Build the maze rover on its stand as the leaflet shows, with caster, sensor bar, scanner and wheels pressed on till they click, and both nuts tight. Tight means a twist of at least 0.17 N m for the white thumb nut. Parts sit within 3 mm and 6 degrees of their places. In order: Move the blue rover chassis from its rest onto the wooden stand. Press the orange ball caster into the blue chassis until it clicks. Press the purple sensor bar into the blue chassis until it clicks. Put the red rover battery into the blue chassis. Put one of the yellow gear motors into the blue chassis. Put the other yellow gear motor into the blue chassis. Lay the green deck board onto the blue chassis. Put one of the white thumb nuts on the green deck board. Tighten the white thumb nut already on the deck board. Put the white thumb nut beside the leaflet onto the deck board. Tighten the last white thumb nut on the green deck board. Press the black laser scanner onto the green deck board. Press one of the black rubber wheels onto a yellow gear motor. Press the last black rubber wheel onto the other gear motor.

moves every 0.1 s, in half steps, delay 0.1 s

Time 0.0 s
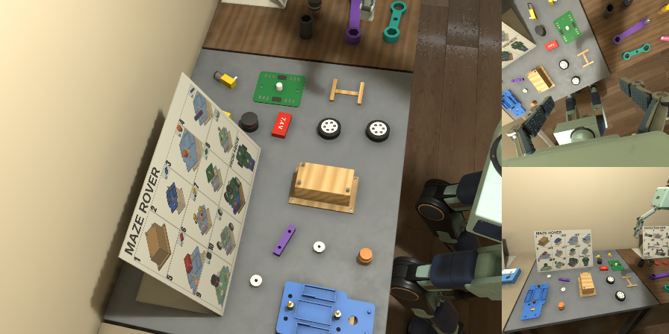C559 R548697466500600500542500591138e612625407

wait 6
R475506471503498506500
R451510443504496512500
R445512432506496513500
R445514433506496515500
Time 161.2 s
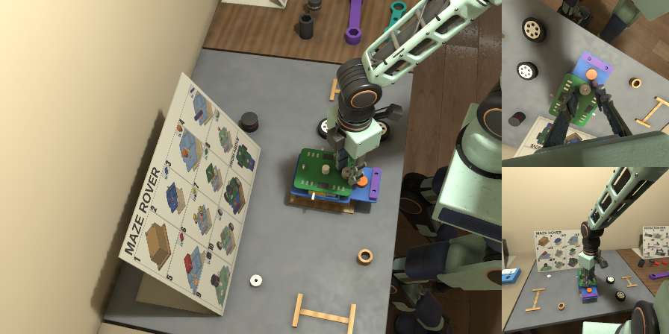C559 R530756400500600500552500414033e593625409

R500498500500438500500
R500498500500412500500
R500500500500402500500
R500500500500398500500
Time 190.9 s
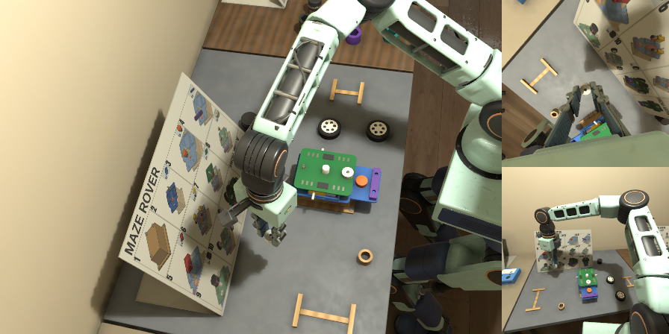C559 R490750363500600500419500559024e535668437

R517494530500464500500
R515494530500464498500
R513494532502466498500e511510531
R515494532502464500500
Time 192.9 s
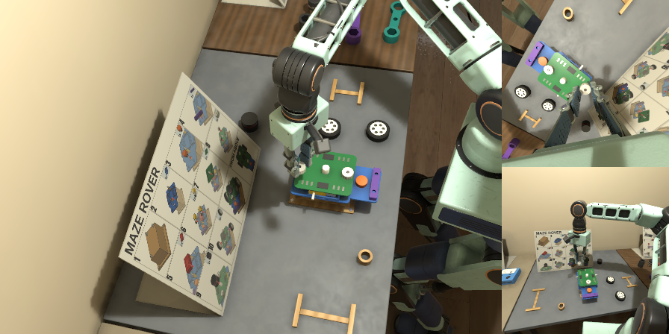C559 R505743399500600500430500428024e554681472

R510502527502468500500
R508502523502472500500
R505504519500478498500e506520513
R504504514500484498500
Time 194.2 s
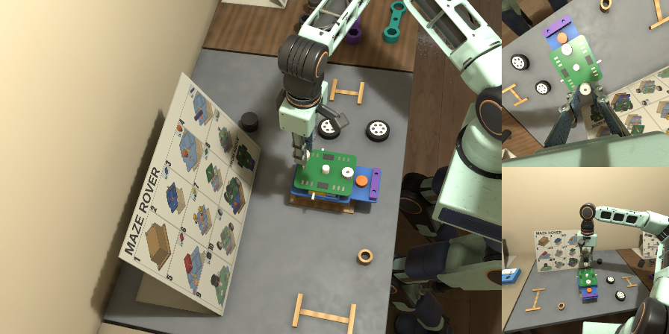C559 R507745406500600500458500409024e557686477

R500514500500492500500
R498514500500492500500
R500514500500492500500
R500514500500492500500
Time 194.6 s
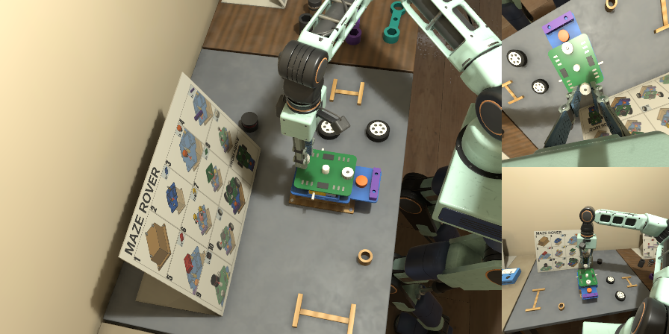C559 R507749406500600500464500407024e556688477

R500514500500492500500
R500514500500492500500e496516503
R500510500500494502500
R500508500500496500500
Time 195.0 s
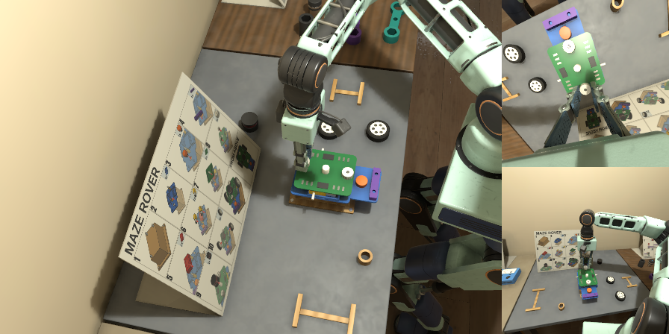C559 R507752406500600500469500405024e556691478

R500504500500498500500
hold
hold
hold
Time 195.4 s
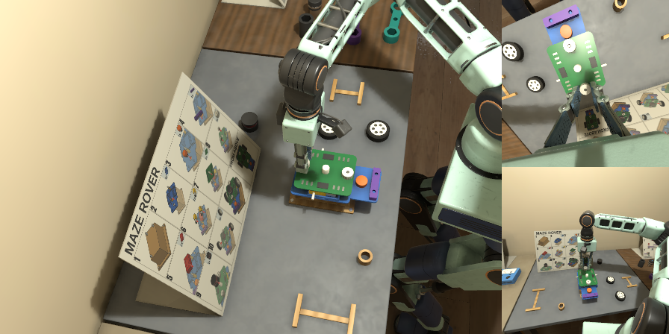C559 R507753406500600500471500404024e556691478

R498500502
hold
R500502502
hold
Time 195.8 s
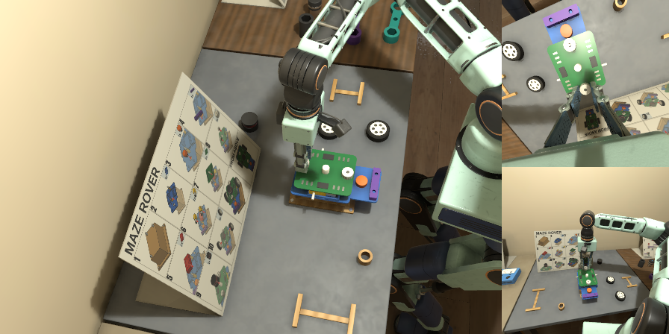C559 R507753406500600500471500404024e556691478

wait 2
R500502500
R500504500
R500506500
hold
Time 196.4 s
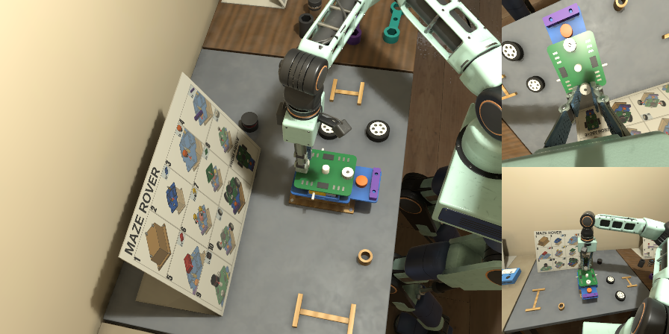C559 R507753406500600500471500404024e556692478

R500504500
R500504500
hold
hold
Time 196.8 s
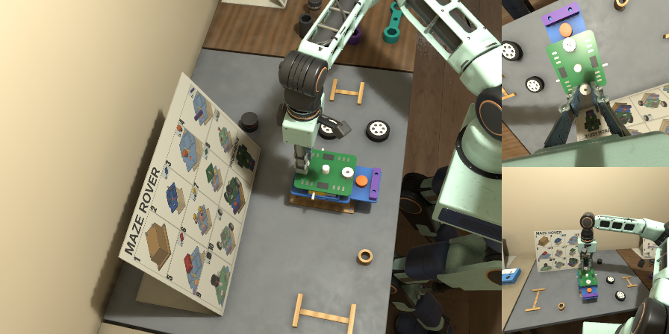C559 R507754406500600500471500404024e556692478

R500504500
R500506500
R500506500
R502506500
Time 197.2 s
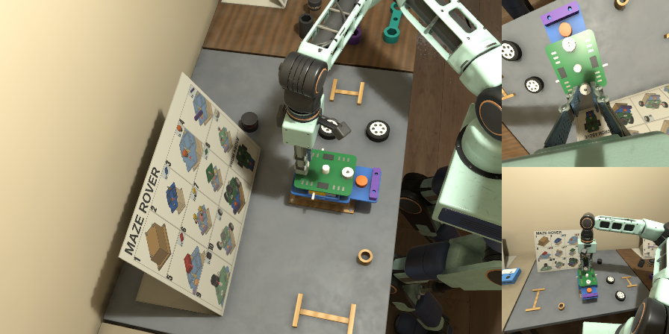C559 R507755406500600500471500404024e556692478

R500506500
R500506498
hold
hold
R502506498500514500500
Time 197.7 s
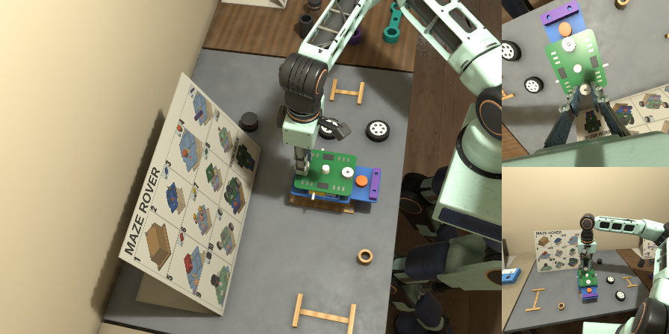C559 R507755406500600500471500404024e556692478

R501506496500534500500e500496500
R501506496500562500500
R501506496498584498500e508478497
R501506496498594498500
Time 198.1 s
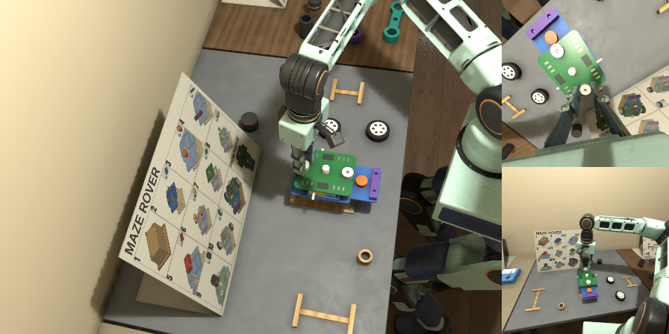C559 R507755406500600501440500420024e556690478

R502506498498596500500e509470495
R502506498500598500500
R502506498500598500500e509468493
R502506498500598498500
